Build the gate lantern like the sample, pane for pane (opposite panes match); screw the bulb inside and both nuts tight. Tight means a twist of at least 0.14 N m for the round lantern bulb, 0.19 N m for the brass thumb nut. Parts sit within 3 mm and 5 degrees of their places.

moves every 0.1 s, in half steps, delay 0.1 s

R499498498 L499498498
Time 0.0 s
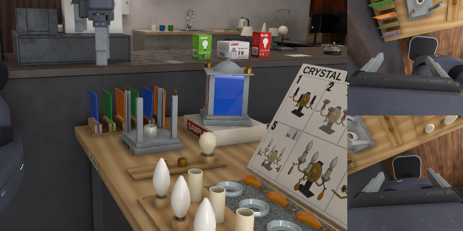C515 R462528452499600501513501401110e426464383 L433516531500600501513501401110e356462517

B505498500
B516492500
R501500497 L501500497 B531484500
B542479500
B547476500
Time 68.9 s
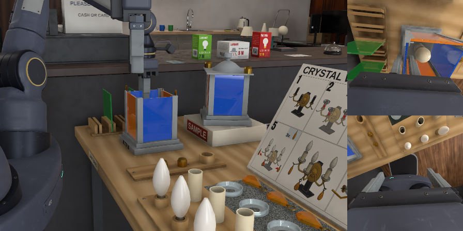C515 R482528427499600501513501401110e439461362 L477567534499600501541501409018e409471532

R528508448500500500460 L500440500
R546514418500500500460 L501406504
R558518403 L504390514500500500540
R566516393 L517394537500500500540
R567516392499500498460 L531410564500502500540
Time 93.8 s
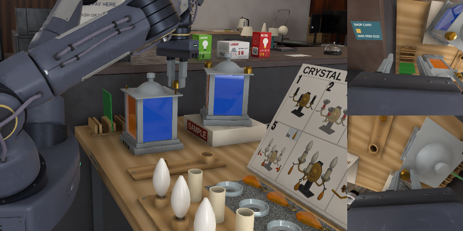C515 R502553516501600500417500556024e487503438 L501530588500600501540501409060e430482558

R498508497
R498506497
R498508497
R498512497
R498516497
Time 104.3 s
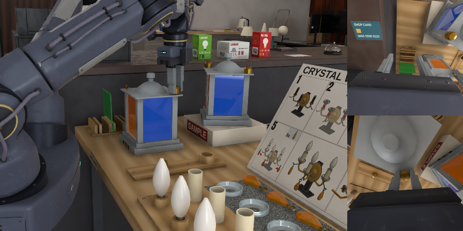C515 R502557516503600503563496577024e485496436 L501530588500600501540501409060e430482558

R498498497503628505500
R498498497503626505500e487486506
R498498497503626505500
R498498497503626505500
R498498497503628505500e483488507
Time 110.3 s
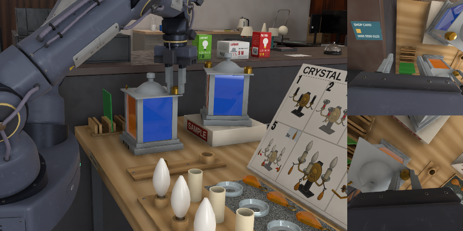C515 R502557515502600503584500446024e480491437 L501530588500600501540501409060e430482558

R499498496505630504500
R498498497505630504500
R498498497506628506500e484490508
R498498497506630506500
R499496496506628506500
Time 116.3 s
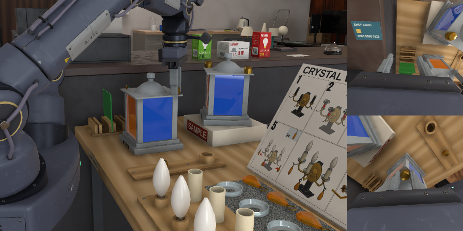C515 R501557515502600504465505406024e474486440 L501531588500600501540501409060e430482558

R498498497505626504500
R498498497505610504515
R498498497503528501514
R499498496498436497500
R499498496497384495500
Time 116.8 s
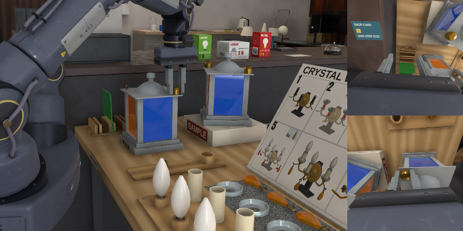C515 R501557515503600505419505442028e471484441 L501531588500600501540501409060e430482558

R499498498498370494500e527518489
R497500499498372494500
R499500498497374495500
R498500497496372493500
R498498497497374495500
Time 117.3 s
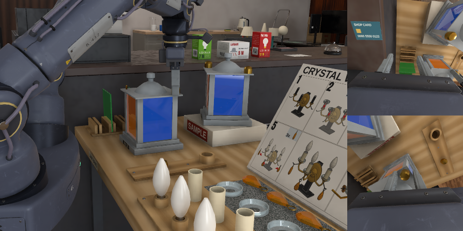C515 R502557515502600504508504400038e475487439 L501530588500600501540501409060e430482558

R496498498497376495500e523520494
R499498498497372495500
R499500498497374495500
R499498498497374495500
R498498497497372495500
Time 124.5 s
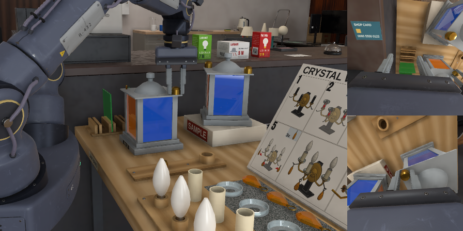C515 R501557515502600503401503489024e469484442 L501531588500600501540501409060e430482558

hold
R499498498502538499500
R499498498503570501500
R499498498503558501500
R499498498500524500500
R499498498500506500500
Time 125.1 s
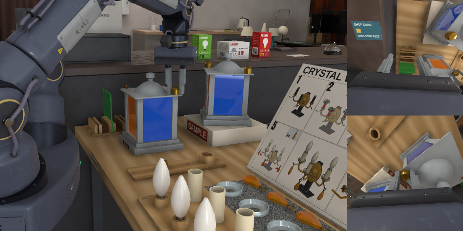C515 R501557515503600504402502521024e467483443 L501530588500600501540501409060e430482558

hold
R499498498502500499515
R499498498502500499514
hold
hold
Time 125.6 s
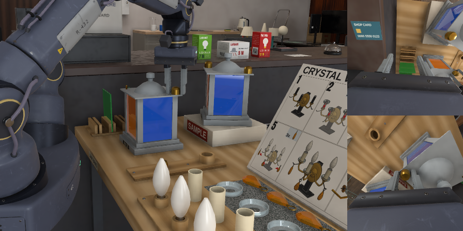C515 R501557515503600504403502523037e467483444 L501530588500600501540501409060e430482558

R498498497500494500500
R498498497499456498500
R498498497498414497500
R498500497498390497500
R498500497498390497500e527514489
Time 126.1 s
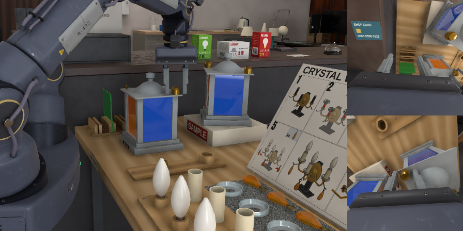C515 R501557515503600504401503484038e468483443 L501530588500600501540501409060e430482558

R499500498498386497500
R501500497498396497500
R501500497498430497500
R498498497499472498500
hold
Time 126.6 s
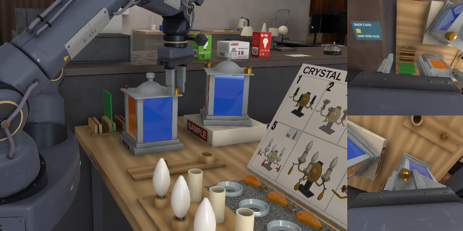C515 R501557515502600504443504418038e473486440 L501530588500600501540501409060e430482558

R498498497500500500462
hold
hold
hold
hold
hold
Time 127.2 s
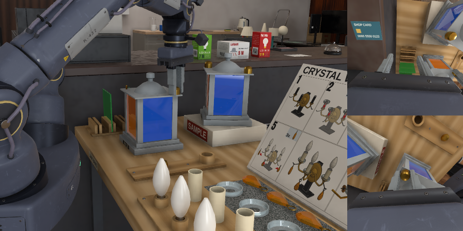C515 R501557515502600504444504417024e473486440 L501531588500600501540501409060e430482558

R498500497502506499500
R498500497503528501500
R496500498501548502500
R496500498501542502500
hold
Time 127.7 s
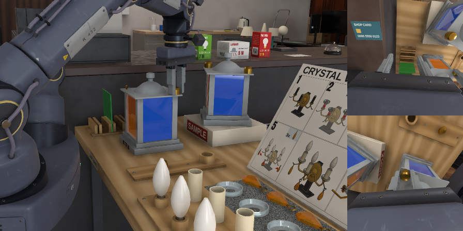C515 R501557515502600503428504431025e472485441 L501530588500600501540501409060e430482558

hold
hold
R498500497503524501500
R498500497503542501500
R499500498502534499500
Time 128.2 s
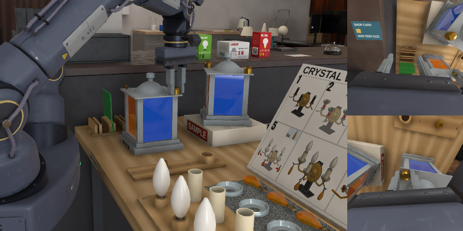C515 R501557515502600504419504441025e471485441 L501531588500600501540501409060e430482558

hold
R499498498502504499500
hold
R499498498502504499500
R499498498502522499500
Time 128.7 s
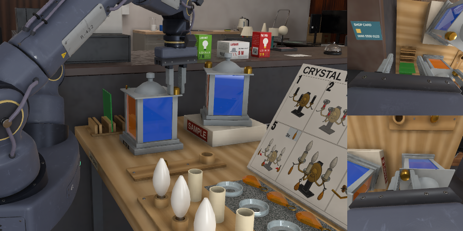C515 R501557515502600503413504451024e470484442 L501531588500600501540501409060e430482558

R499498498503540501500e498500501
R499498498503534501500
R497498499
hold
hold
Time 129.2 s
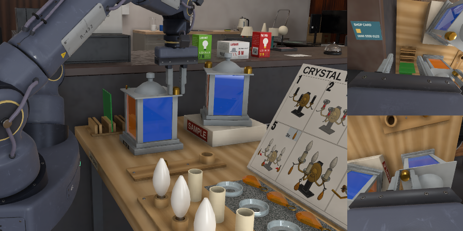C515 R501557515502600503405503468024e470484442 L501530588500600501540501409060e430482558

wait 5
R498498501502502499514
hold
hold
R498498501502500499500
hold
hold
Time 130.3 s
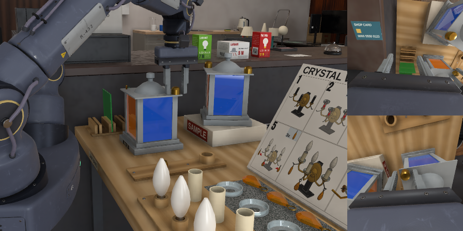C515 R501557515502600504405503469038e470484442 L501531588500600501540501409060e430482558

R498486497
R497458495498500501500
R494436484496484501504
R492436462496454501500
R491464443496422501500
R490502432498398501500
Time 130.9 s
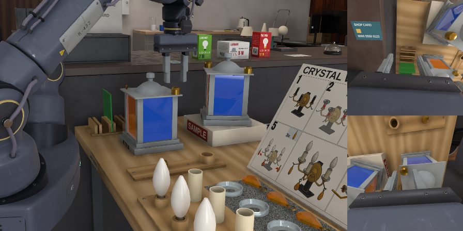C515 R500548512502600502410502456042e469481439 L501531588500600501540501409060e430482558

R489534433498386501500e531488431
R490552435500382500500e536498435
R489560437499380498500e536504442
R489560440499382498500e534508446
R489560440500382500500
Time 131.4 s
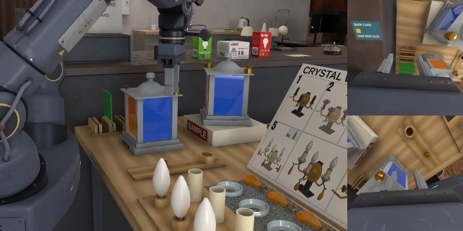C515 R498557494500600501497501400042e477478420 L501530588500600501540501409060e430482558

R490560439498382501500
R491560436498382501500
R490558439500384500500e534526451
R491558443500392500500e534528453
R491556451499404498500e530530463
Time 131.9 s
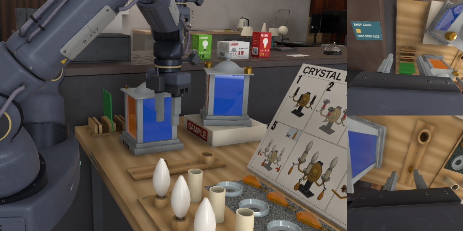C515 R496571480499600500579501438042e483482409 L501531588500600501540501409060e430482558

R492554462499428498500
R493556476500454500500
R497546488500476500500
R498524494
hold
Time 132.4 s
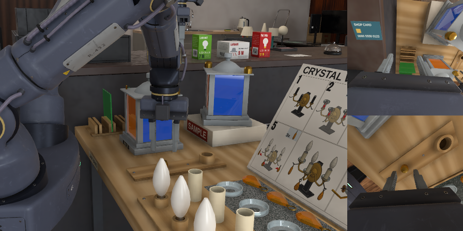C515 R495586473500600500600500490042e489489404 L501530588500600501540501409060e430482558

hold
R499498498500500500500
hold
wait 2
R498518497
R498536497
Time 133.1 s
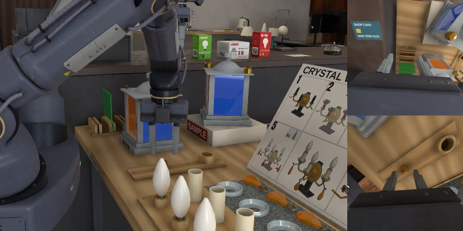C515 R495586473500600500600500491042e489489404 L501530588500600501540501409060e430482558

R495544496
R496540498
R498524497
hold
hold
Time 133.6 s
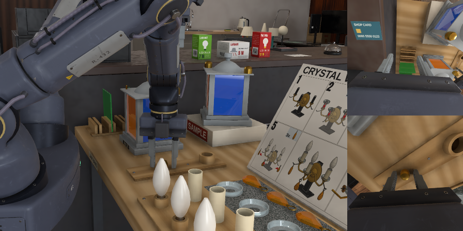C515 R495596472500600500600500491042e492493407 L501531588500600501540501409060e430482558

R499498498500500500476
hold
hold
hold
hold
hold
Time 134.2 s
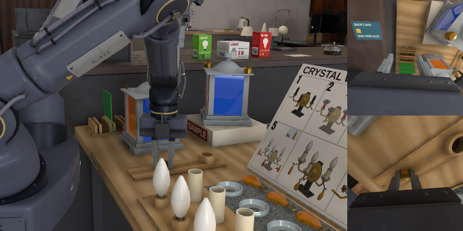C515 R495595472500600500600500491024e492493407 L501530588500600501540501409060e430482558

hold
R497498499500500500493
R497498499500500500504
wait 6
R497472499500492500500
R495444503500482500500
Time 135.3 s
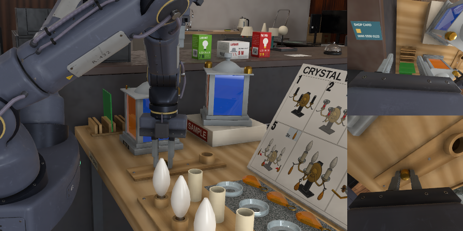C515 R495595472499600499600500491024e492493407 L501530588500600501540501409060e430482558

R492420513502456499500e489482481
R487412521500430500500e494490484
R483402528500408500500e496494493
R480400535500398500500e496496505
R475404541500392500500e498500518
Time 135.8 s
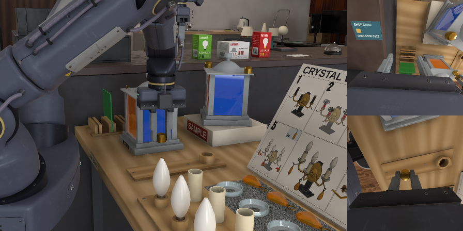C515 R492576477500600500593500537024e489489403 L501531588500600501540501409060e430482558

R470412549499388498500e501506533
R465428559499388498500e505514550
R462442569500390500500
R457454579500390500500
R453464587500392500500
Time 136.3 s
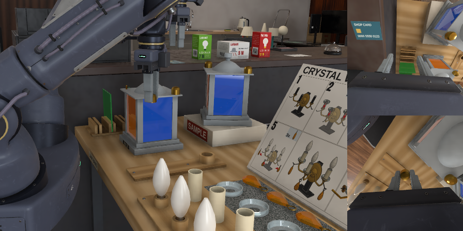C515 R485556491500600499522501598024e490491413 L501530588500600501540501409060e430482558

R450472591502392499500e487532598
R449478592502390499500e478534599
R449480592502392499500e466530600
R449480590502396499500e455526598
R456486578502408499500e455522583
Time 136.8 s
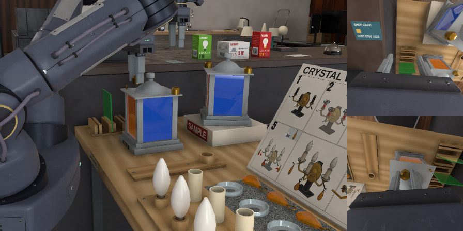C515 R473549515501600500433501574024e485498438 L501531588500600501540501409060e430482558

R465498562502426499500e459522568
R479516541502452499500
R488532522500474500500
R496524508500490500500
hold
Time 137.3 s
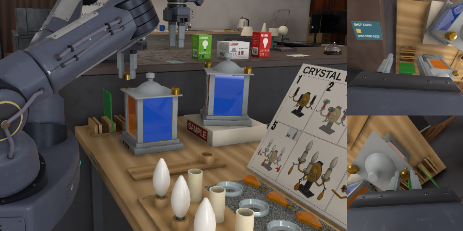C515 R465551530501600500403501526024e477504453 L501530588500600501540501409060e430482558

R498498497
hold
hold
R498502497
R497504495
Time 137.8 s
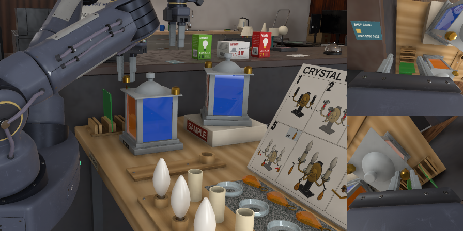C515 R465552530501600500403501525024e477504453 L501530588500600501540501409060e430482558

R496506493
R497506495
R498508497
R499510498
R499510498
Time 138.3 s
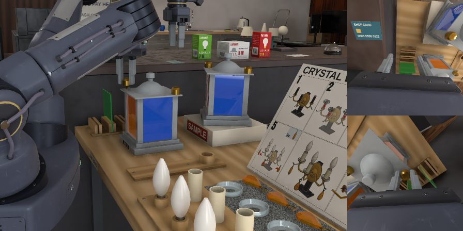C515 R465554529501600500403501525024e478504452 L501530588500600501540501409060e430482558

R496508498
R497510499
R497508499
hold
hold
R497504499503548501500
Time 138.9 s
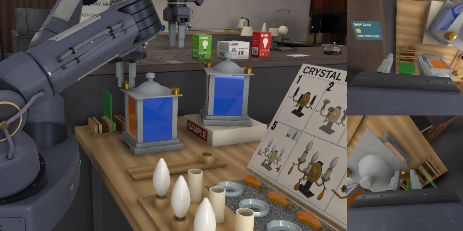C515 R465556529501600500403501526024e478505452 L501530588500600501540501409060e430482558

R497504499503598501500e498494501
R497504499500626500500
R497504499500628500500
R497504499500628500500e492486498
R497504499502630499500
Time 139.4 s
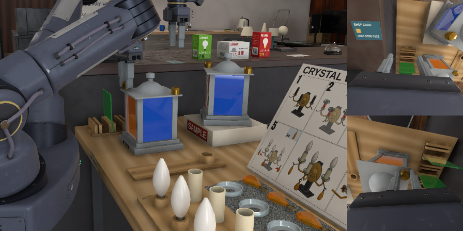C515 R465556530501600500447501585024e477502452 L501531588500600501540501409060e430482558

R497504499500628500500
R497504499501628502500e490488499
R497504499501628502500
R499504498502628499500
R499504498500628500500e488486501
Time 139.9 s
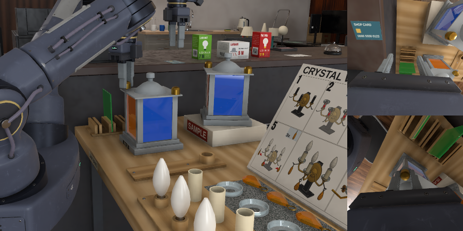C515 R465556530500600499554501584024e475498451 L501531588500600501540501409060e430482558

R499504498500628500500
R497504499500628500500
R496504498500626500500
R496504498500630500500e486486500
R496504498500630500500
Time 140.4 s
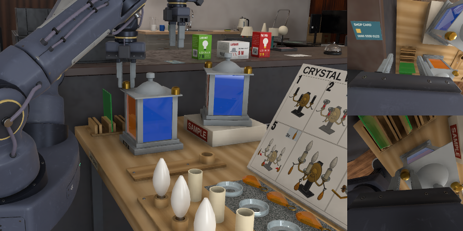C515 R466556529500600500599500489024e470493451 L501530588500600501540501409060e430482558

R496504498502630499500
R496504498502626499500
R496504498501628502500e482488502
R496504498501630502500
R494504499501628502500
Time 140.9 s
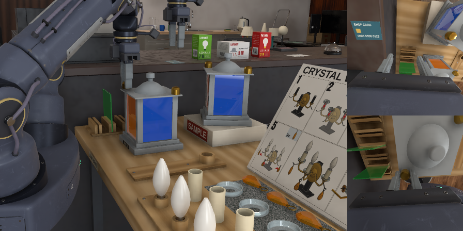C515 R465556529500600501532501405024e466488451 L501531588500600501540501409060e430482558

R494504499500628500500
R494504499500628500500e479488505
R496504498502612499515
R494504499502530499514
R494504499500440500500
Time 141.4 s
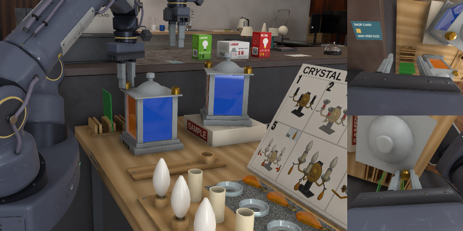C515 R465556529501600501432501427024e460485452 L501530588500600501540501409060e430482558

R494504499498386501500
R494504499500370500500e529522500
R499500498500370500500
R501498497500370500500
R499496498500372500500
